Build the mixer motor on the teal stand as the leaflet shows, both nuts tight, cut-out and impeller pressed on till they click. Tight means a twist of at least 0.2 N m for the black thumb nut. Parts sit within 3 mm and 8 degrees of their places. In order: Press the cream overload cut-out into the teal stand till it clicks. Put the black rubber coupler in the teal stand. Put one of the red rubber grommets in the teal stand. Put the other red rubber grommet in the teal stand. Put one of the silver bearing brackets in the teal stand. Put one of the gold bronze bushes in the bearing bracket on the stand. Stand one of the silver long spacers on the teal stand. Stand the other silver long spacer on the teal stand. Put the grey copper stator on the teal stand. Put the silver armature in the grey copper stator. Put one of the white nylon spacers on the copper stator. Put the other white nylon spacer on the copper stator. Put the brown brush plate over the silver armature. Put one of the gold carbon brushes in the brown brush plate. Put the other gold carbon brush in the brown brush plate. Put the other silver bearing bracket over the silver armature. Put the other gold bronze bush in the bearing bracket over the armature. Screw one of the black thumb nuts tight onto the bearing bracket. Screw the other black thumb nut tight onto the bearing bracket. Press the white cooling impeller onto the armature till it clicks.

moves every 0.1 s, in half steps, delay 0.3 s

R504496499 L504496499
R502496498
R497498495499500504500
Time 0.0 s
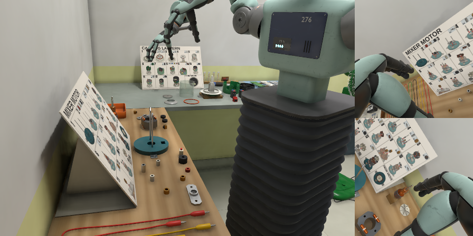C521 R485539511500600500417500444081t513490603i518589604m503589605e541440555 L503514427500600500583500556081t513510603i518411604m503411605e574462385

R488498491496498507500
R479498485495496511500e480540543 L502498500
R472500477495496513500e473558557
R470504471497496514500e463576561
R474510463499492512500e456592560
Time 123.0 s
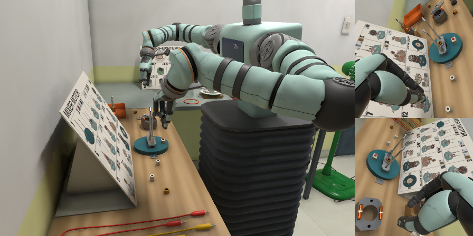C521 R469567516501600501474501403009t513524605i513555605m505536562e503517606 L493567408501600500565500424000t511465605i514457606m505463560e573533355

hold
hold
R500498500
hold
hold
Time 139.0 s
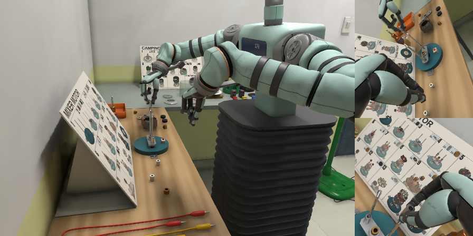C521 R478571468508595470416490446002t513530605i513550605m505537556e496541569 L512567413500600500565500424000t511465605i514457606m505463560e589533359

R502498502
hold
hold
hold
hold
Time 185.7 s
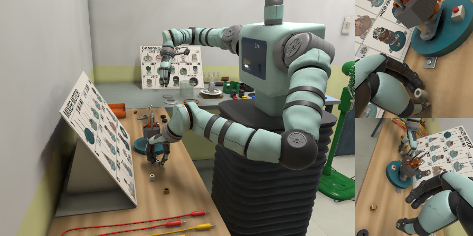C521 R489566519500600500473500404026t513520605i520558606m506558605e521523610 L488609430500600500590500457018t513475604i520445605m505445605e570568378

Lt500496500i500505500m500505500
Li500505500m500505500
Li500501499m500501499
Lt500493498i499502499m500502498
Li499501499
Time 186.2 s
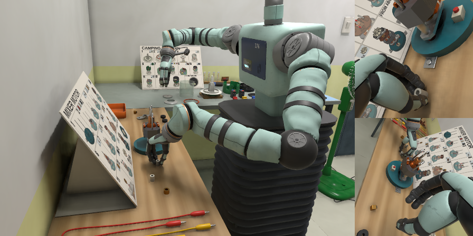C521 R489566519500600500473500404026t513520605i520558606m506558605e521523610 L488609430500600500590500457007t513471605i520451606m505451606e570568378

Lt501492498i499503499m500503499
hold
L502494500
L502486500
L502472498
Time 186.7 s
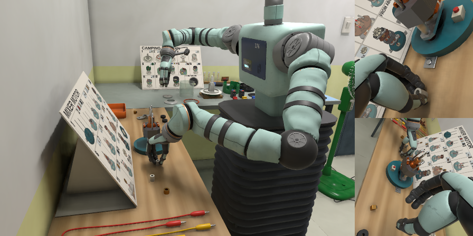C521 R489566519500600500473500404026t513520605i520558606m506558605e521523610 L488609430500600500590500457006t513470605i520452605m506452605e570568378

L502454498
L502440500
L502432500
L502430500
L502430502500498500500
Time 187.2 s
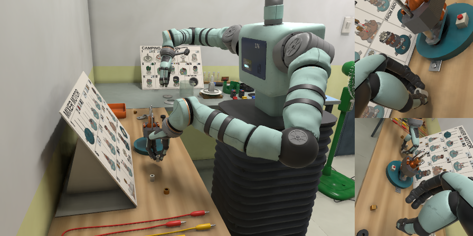C521 R489566519500600500473500404026t513520605i520558606m506558605e521523610 L488605430500600500590500457005t513470605i520452605m506452606e568565377

L500432508502496500500
L495436523502490500500e462478506
L490438545500482498500e442482520
L484442568500474498500e422482536
L479444583500468500500
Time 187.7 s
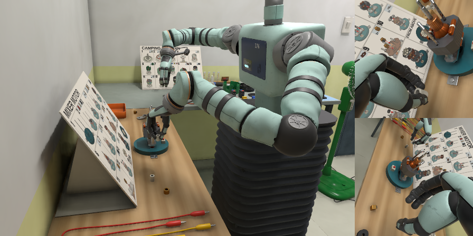C521 R489566519500600500473500404026t513520605i520558606m506558605e521523610 L488587430500600500591500458005t513470605i520452605m506452606e563556373

L477446591500466500500
L477448593500464500500
L479448594502462500500
L481462584502466500500
L489504555502478500500
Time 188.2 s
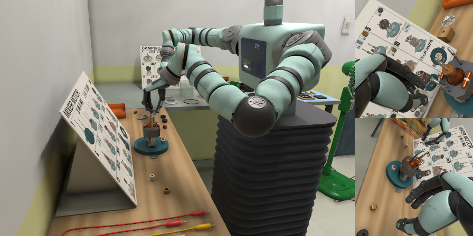C521 R489566519500600500473500404026t513520605i520558606m506558605e521523610 L483570449501600500598500483005t513470605i520452605m506452606e542549384

L496536528502490500500
L501538506e505536513
L502528498e509528506
Le505514503
L504500499500500502500
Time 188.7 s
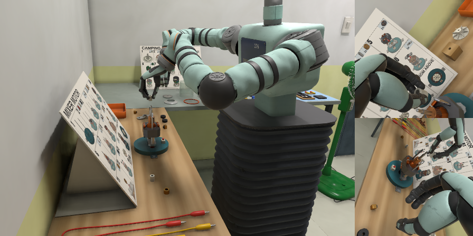C521 R489567520500600500473500404026t513520605i520558606m506558605e521523610 L478567468501600501600499508005t513470605i520452605m506452606e526542401

Lt499494498m500504498
L502498498
hold
L502500498
L502500498
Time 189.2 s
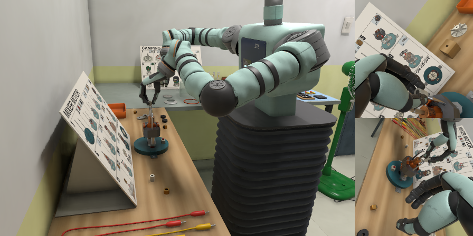C521 R489567520500600500473500404026t513520605i520558606m506558605e521523610 L478571468500600501600500508005t513470605i520452605m506452605e528546402

L502500498
L502502498
L502504498
L502504498
hold
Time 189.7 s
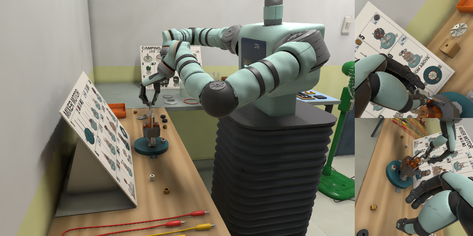C521 R489566520500600500473500404026t513520605i520558606m506558605e521523610 L478572468500600501600500508005t512470605i520452605m506452605e528547402

hold
L504504499
L502516498
L502532498t501493498i500503499m499503499
L502544498
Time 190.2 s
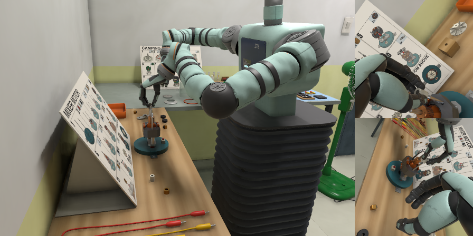C521 R489566520500600500473500404026t513520605i520558606m506558605e521523610 L478573468500600501600500508005t512470605i520452605m506452605e528547402

L502546498
L502540498
L502526498
L502512498t501495499i499502500
Lt500498500i500501500m500501500
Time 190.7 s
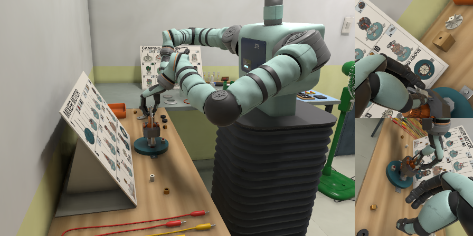C521 R489567520500600500473500404026t513520605i520558606m506558605e521523610 L478583468500600501600500508005t513470605i520452605m505452605e531553402

Lt500501500i500499500m500499500
L502498498t500501500m500498500
Lt500502500i500498500m500498500
Lt500502500i500497500m500497500
Lt500504500i500495500m500496500
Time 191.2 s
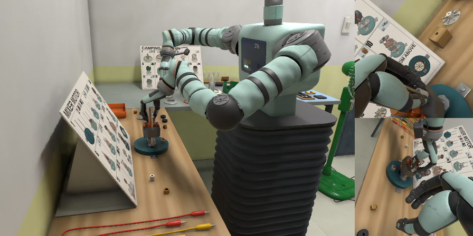C521 R489566520500600500473500404026t513520605i520558606m506558605e521523610 L478587468500600501600500508006t513471605i521452606m505452606e532555402

hold
hold
hold
hold
hold
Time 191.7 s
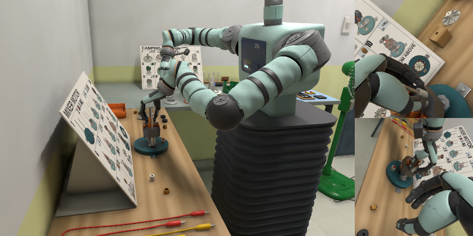C521 R489567520500600500473500404026t513520605i520558606m506558605e521523610 L478588468500600501600500508015t513474605i521447605m505447606e532556402

L502494498
L502486498
L502476498
L502472498
L502474498
L502484498
hold
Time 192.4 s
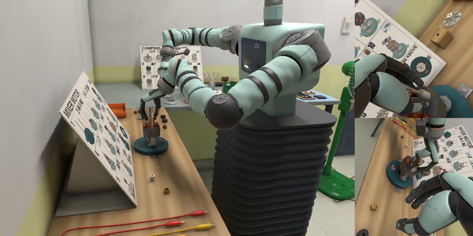C521 R489567520500600500473500404026t513520605i520558606m506558605e521523610 L478585468500600501600500508017t513475605i521446606m505446606e532554402

hold
L502482498
L502464498
L502440498500498500500
L503422497t500501500i499499500m500499500
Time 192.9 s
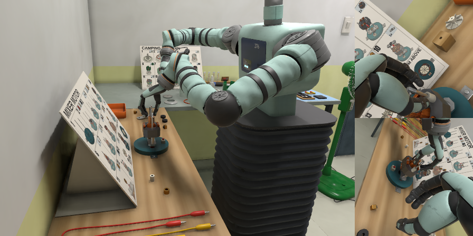C521 R489567520500600500473500404026t513520605i520558606m506558605e521523610 L478582468500600501600500508017t513475605i521446606m505446606e531553402

L506430485500498500500t500504500i499496500m500496500
L509456469500496500500
L510492447500494500500
L514524429500490500500
L516544420500488500500
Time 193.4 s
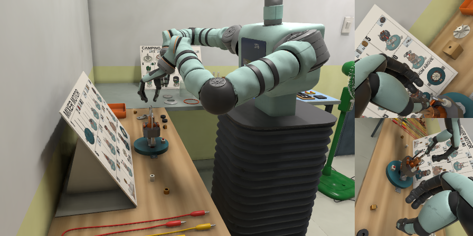C521 R489567520500600500473500404026t513520605i520558606m506558605e521523610 L478567467500600501600500509019t513476605i520445606m505445606e527544401

L515552415498488500500
L517554416498488500500
L517556416498488500500
L516556413500488500500
L517554416500490500500
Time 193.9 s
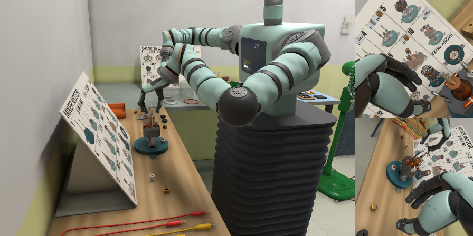C521 R489566519500600500473500404026t513520605i520558606m506558605e521523610 L481574448500600501598500518025t512479605i520442606m505442606e538548387

L517554416498490500500
L515554417498488500500
L515548427500488500500
L514540440500492500500
L508526457500494502500
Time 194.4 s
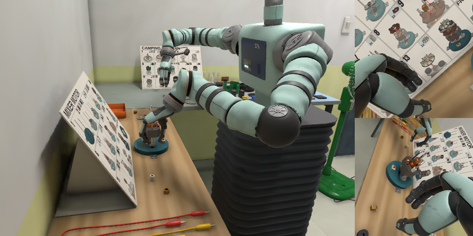C521 R489566519500600500473500404026t513520605i520558606m506558605e521523610 L485590424500600500596500528025t512479605i520442606m505442606e557553374

L506514475500496502500
hold
L502498498
hold
hold
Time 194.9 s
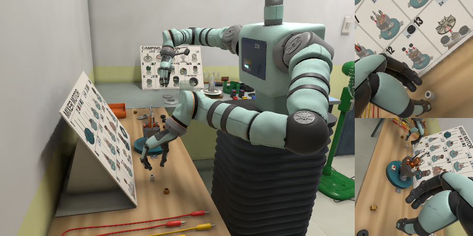C521 R489566519500600500473500404026t513520605i520558606m506558605e521523610 L487600409500600500594500535025t512479605i520442606m505442606e568553370

L493516496t500496499i500501499m500501499
L485534494t501491498i500503499m500503499
L489536495t500497500i500503500m500503500
L498530500t500498499i501500500m500501500
L502516500t500497499i500501500m500501499
Lt500501500i500501500m500501500
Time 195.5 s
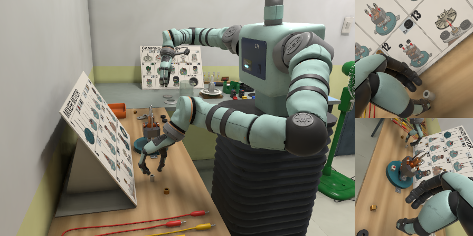C521 R490566519500600500473500404026t513520605i520558606m506558605e521523610 L486605408500600500594500535020t513476604i520443605m505443605e567555371

hold
Lt500501501
Lt500497500i500504500m500504500
Lt500496500m500505500
Lt500496500i500504500
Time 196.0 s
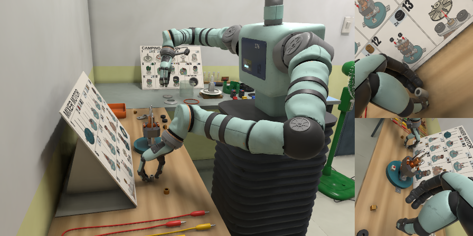C521 R490566519500600500473500404026t513520605i520558606m506558605e521523610 L485609408500600500594500535016t513474604i520445605m505446605e568557372

Lt500497500i500504500m500505500
Lt500497500i500504500m500505500
Lt500501500i500499500m500505500
Lt500498499i500501499m500500499
L502498500t500494498i499503499m500500499
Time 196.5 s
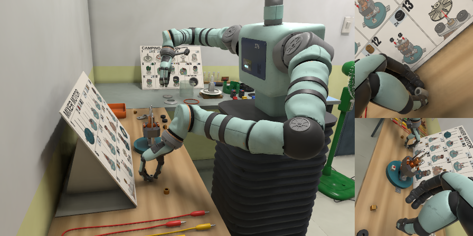C521 R489566519500600500473500404026t513520605i520558606m506558605e521523610 L485609408500600500594500535008t513471604i520450605m505451605e568557372

Lt500496499i500503499
hold
L502496500
L502488500
L502476500
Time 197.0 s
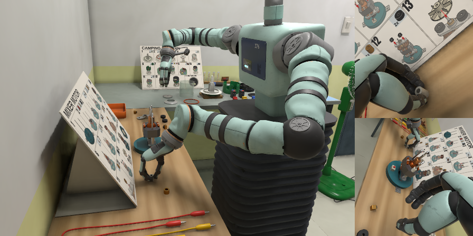C521 R489566519500600500473500404026t513520605i520558606m506558605e521523610 L485609408500600500594500535006t512470604i520450605m505453605e568558372

L502458500
L501444504
L500438518
L498436536
L497438559
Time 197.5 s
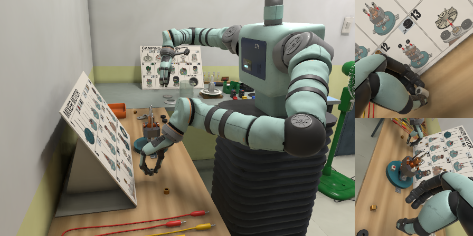C521 R489566519500600500473500404026t513520605i520558606m506558605e521523610 L485603408499600500594500535006t512470604i521450605m505453605e567555371

L494440579
L492442588
L494442591502500500500
L494442591t502497500
L495444593
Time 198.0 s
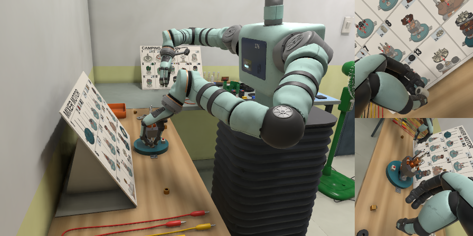C521 R489566519500600500473500404026t513520605i520558606m506558605e521523610 L484588421499600500594501535006t512470604i521450605m505453605e557552374

L496446589t502496499i499503499m500501499
L494454579502500500500t502495498i499504499m500502499
L497478551
L501502521
Lt501497499
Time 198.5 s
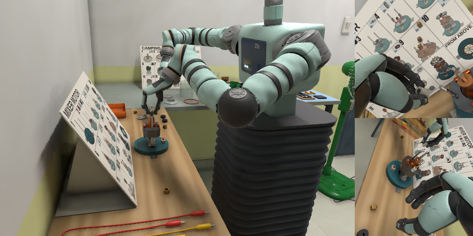C521 R489566520500600500473500404026t513520605i520558606m506558605e521523610 L482572448499600501594501535005t513470604i520450605m505454604e537548389

Lm500500501
L502498498
hold
L502498498
L505500497502500502500
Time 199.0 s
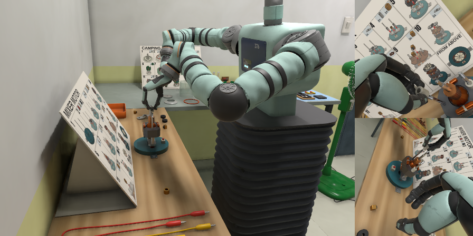C521 R489566519500600500473500404026t513520605i520558606m506558605e521523610 L481571453499600502594500535005t513470604i520450605m505455604e532546394

L505500497503500505500
L503500497
L503502497
L502504498
L502504500
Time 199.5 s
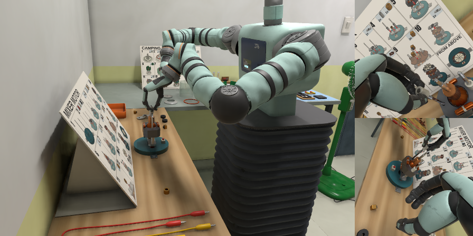C521 R489566520500600500473500404026t513520605i520558606m506558605e521523610 L481572453497600503593502535005t513470604i520450605m505455605e533547393

L502502500
hold
hold
hold
L502506498
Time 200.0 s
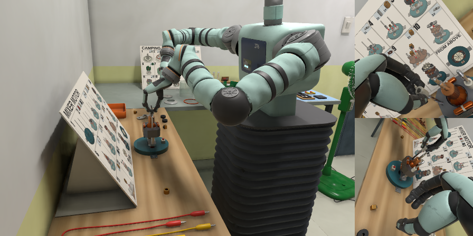C521 R489566520500600500473500404026t513520605i520558606m506558605e521523610 L481573453497600503594502535005t513470604i520450605m505455605e534548393

L502516498
L502530498
L502544500
L502546500
L502540500
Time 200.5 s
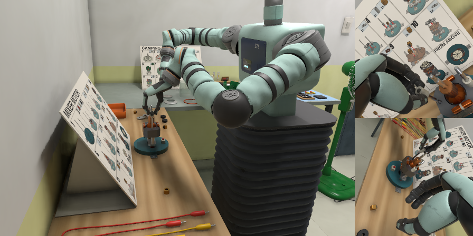C521 R489566520500600500473500404026t513520605i520558606m506558605e521523610 L481576453497600503593502535005t513470604i520450605m505455605e534550393

L502526500
L504512501t501497500i499502500
L504504501t500499500i500501500
Lt500501500i500499500m500499500
Lm500498500
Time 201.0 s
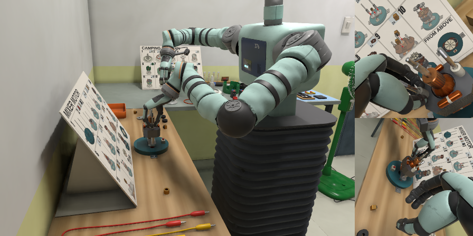C521 R489566520500600500473500404026t513520605i520558606m506558605e521523610 L481587453497600503593502535005t513470604i520450605m505455605e538556394

Lt500502500i500498500m500497500
Lt500503500i500497500m500497500
Lt500503500i500497500m500496500
Li500499500
Lm500495500
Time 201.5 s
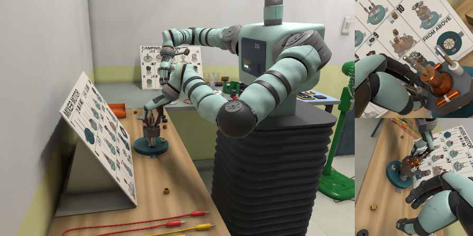C521 R489566520500600500473500404026t513520605i520558606m506558605e521523610 L481588453497600503593502535009t512472604i520448605m505453605e538557394

hold
L502496498t500501500
L502486498i500499500
L502476498
L502474498
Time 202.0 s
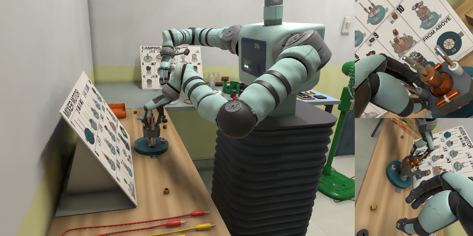C521 R489566520500600500473500404026t513520605i520558606m506558605e521523610 L481588453497600503593502535015t512474604i520447605m505447605e538557394

L502476498
L502482500
hold
hold
L502498498
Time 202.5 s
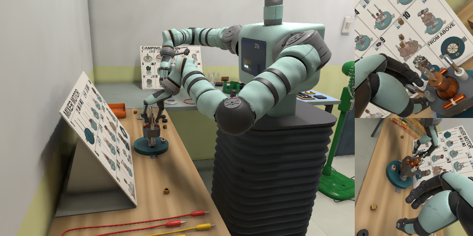C521 R489566520500600500473500404026t513520605i520558606m506558605e521523610 L481583453497600503594502535016t512475604i520446606m505446605e537554394

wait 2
L502484498
L502468498
L502448498
L505432497500502500500
L511436488500510500500
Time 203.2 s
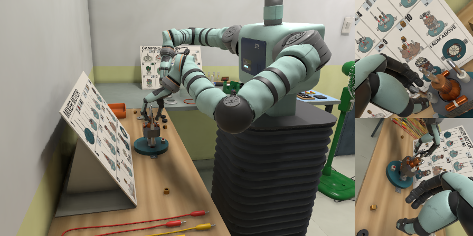C521 R489566520500600500473500404026t513520605i520558606m506558605e521523610 L481580453497600503593502536016t512475604i520446606m505446605e536553394

L519450480498518500500
L526472469498526500500
L532488460500532500500
L535496455500536500500
L537498455498536500500
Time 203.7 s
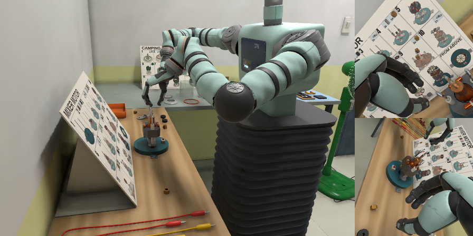C521 R489567520500600500473500404026t513520605i520558606m506558605e521523610 L483567451497600503596502528016t512475604i520446606m505446605e535545390

L536498457498536500500
L535500457498536500500e568514462
L535500457498536500500e567514466
L536500457498538500500e567506468
L535500457498538498500e566502472
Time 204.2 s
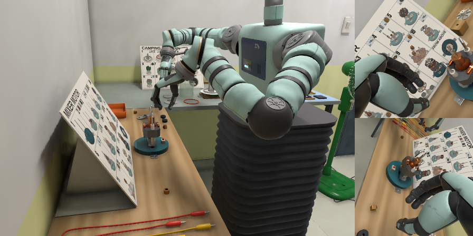C521 R489566519500600500473500404026t513520605i520558606m506558605e521523610 L493565438498600502600502492016t512475604i520446606m505446605e551548376

L535498457498538498500e563498477
L536500457498536500500e560498479
L536500457498536500500e557498482
L535498457498538500500e550496487
L534498459498536500500e545496492
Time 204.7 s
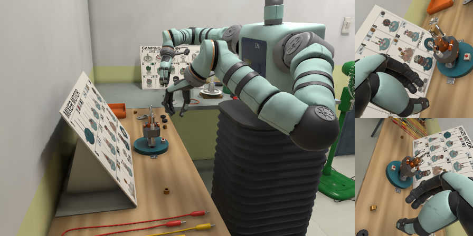C521 R489566519500600500473500404026t513520605i520558606m506558605e521523610 L502566426499600502590501457016t512475604i520446606m505446605e570550367

L531500464498532500500
L528500469498528500500
L519500478498520498500
L511498486498512498500
hold
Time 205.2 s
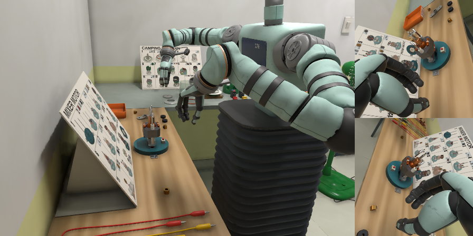C521 R490566519500600500473500404026t513520605i520558606m506558605e521523610 L511566415499600501571501430016t512475604i520446606m505446605e585549364

L504498499498502500500
hold
hold
hold
B500505500
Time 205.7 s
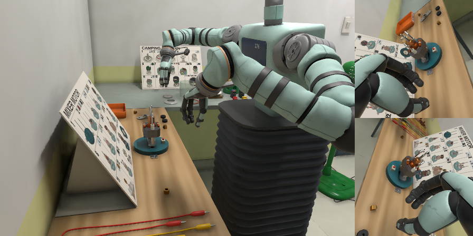C521 R489566519500600500473500404026t513520605i520558606m506558605e521523610 L513567412500600500565500424016t512475604i520446606m505446605e588548363

B502513500
B503521500
B504529500
B506537501
B507545501
B507551500
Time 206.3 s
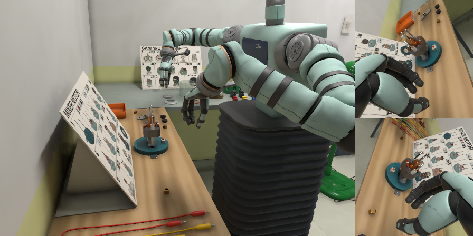C521 R490567515500600499473499404026t513520605i520558606m506558605e521523605 L514566408500600499565499424016t512475604i520446606m505446605e588548358

B508556500
B509561501
B510565501
B510567501
B510567501
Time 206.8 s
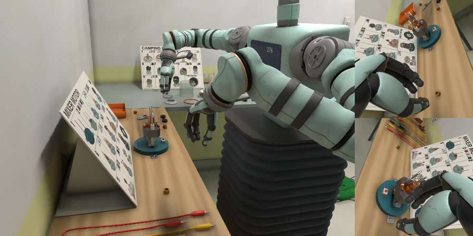C521 R492567488500600500473500404026t513520605i520558606m506558605e523523579 L516566381500600499565500424016t512475604i520446606m505446605e590548332

L502496500 B510568501
B510566501
B509564501
B508560501
B508555500
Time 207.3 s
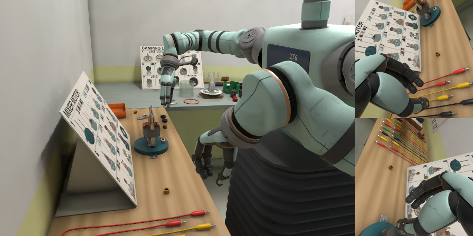C521 R494566454500600500474500404026t513520605i520558606m506558605e525523541 L518567347500600500565500424016t512475604i520446606m505446605e593548294

B508550500
L501496506 B507543501
B505536501
B504528500
B503519500
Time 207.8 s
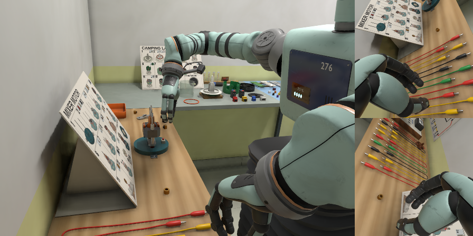C521 R497566420500600500474500403026t513520605i520558606m506558605e527523509 L521567312500600500566500425016t512475604i520446606m505446605e596548262

B501510500
hold
hold
hold
hold
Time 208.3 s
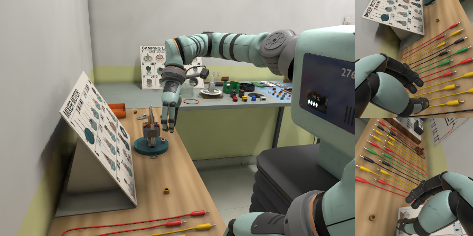C521 R498566403500600500474500403026t513520605i520558606m506558605e529523495 L523567296500600500566500425016t512475604i520446606m505446605e597548248

hold
Le501486496
Le507456485
Le511434480
Le510426482
